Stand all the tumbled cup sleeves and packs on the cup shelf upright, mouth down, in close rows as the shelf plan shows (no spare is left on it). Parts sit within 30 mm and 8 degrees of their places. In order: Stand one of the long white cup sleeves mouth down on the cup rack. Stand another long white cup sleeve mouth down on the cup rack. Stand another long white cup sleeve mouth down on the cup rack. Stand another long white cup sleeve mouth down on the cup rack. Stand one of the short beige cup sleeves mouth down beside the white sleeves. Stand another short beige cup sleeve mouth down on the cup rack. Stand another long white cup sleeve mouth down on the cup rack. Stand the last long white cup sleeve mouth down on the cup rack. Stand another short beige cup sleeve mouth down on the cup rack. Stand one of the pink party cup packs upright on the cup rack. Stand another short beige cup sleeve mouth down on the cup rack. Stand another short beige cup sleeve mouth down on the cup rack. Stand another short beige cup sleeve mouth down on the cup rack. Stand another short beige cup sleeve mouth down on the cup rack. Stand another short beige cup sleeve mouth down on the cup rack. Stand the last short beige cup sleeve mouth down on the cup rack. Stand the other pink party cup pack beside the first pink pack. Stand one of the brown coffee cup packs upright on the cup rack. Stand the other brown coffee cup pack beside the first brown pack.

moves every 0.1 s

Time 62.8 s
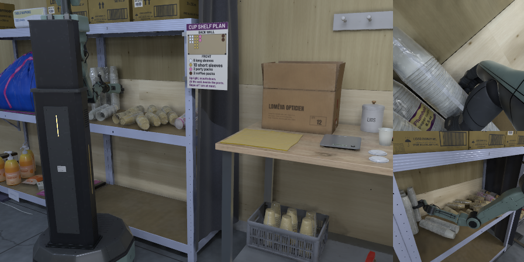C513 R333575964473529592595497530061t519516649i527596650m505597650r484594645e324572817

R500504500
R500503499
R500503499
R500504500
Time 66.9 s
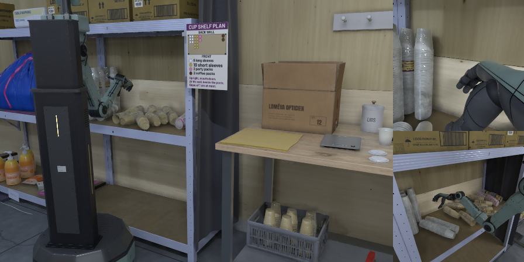C513 R356573919466577554536458583080t515507648i527606650m505607650r484604645e345590790

R518501479497479482500
R518501480497479483500
R517502480498478483500
R517503480499478483500
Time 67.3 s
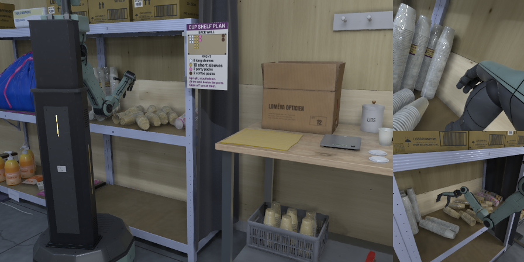C513 R363575909473587542495455589080t515507649i527606650m505607650r484604645e353588791

R517503481499478484500
R516504481499477485500
R517504481499477485500
R517505481500477485500
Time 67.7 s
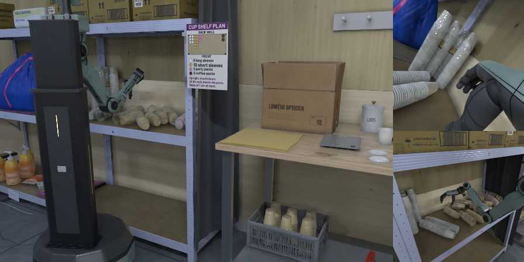C513 R370577899482592535455461580080t515507649i527606650m505607650r484604645e361584794

R516506481500477485500
R515506481500477486500
R515507482500477487500
R515509483501477487500
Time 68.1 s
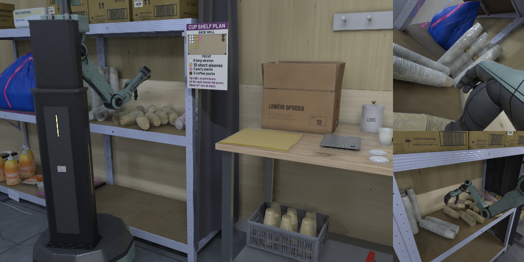C513 R377580890490594532423472557080t515507649i527606650m505607650r484604645e368579797

R513511486501479488500
R510514489500481490500
R507516492499485492500
R504520496499491495500
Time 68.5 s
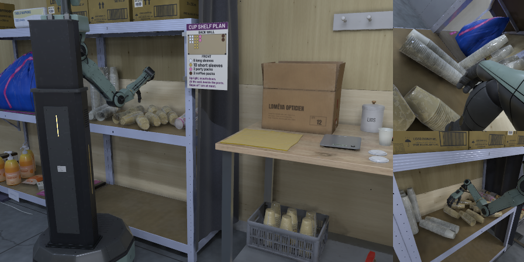C513 R381587885495595532407484534080t515507649i527606650m505607650r484604645e372575800

R501516499500495497500
R500507500
hold
R500500500
hold
